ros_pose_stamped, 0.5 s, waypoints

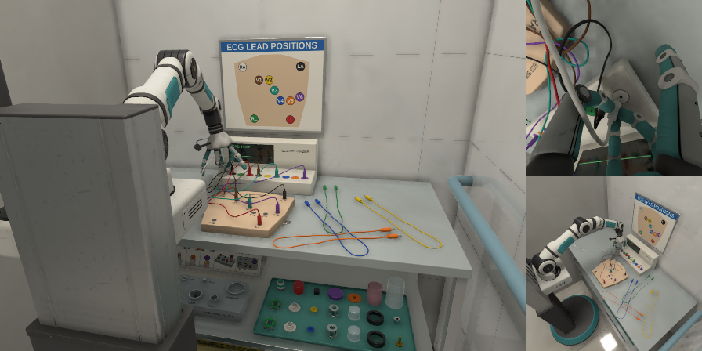R 751 54 80, -2 -19 -98, 100 -1 -2, 8, tips 0 -12 133, 91 -29 144, 7 10 134, -7 10 134, -91 -30 144. Base. Camera -583 -430 570, 91 22 -35, 23 -97 -3
pose: {position: {x: 0.7506, y: 0.0541, z: 0.0797}, orientation: {x: 0.707, y: 0.701, z: -0.074, w: 0.061}}
gripper: {position: 0.0084}
thumb: {thumb_x: 0.0000, thumb_y: -0.0120, thumb_z: 0.1331}
index: {index_x: 0.0912, index_y: -0.0293, index_z: 0.1444}
middle: {middle_x: 0.0073, middle_y: 0.0101, middle_z: 0.1337}
ring: {ring_x: -0.0068, ring_y: 0.0100, ring_z: 0.1336}
little: {little_x: -0.0914, little_y: -0.0299, little_z: 0.1443}
base: {forward: 0.0000, left: 0.0000, turn_left: 0.000}

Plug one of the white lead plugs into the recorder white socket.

pose: {position: {x: 0.7529, y: 0.0599, z: 0.0806}, orientation: {x: 0.700, y: 0.694, z: -0.128, w: 0.106}}
gripper: {position: 0.0000}
thumb: {thumb_x: 0.0000, thumb_y: -0.0029, thumb_z: 0.1264}
index: {index_x: 0.0897, index_y: -0.0291, index_z: 0.1452}
middle: {middle_x: 0.0009, middle_y: 0.0018, middle_z: 0.1262}
ring: {ring_x: -0.0017, ring_y: 0.0020, ring_z: 0.1269}
little: {little_x: -0.0900, little_y: -0.0289, little_z: 0.1448}
base: {forward: 0.0001, left: -0.0002, turn_left: 0.000}
